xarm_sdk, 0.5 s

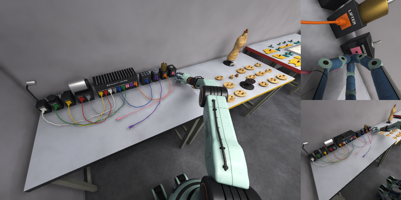R 756 -343 48, 93 20 -32, 34 -77 53, 1, tips 0 -9 147, 8 4 147, -7 4 147. Base. Camera 46 181 681, 62 -24 -75, -37 -93 0
arm.set_servo_cartesian([756.5, -342.7, 47.9, 120.7, -51.9, 76.9])
arm.set_gripper_position(8)
arm.move_thumb(0.0, -9.0, 146.7)
arm.move_index(7.7, 4.0, 147.1)
arm.move_middle(-7.4, 3.9, 146.8)
base.move(0.0, 0.0, 0.0)

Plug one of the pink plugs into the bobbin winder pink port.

arm.set_servo_cartesian([759.8, -341.3, 48.5, 120.4, -51.9, 77.1])
arm.set_gripper_position(1)
arm.move_thumb(0.0, 0.0, 143.7)
arm.move_index(7.4, 3.6, 146.6)
arm.move_middle(-0.4, 0.9, 143.8)
base.move(0.1, 0.0, 0.0)
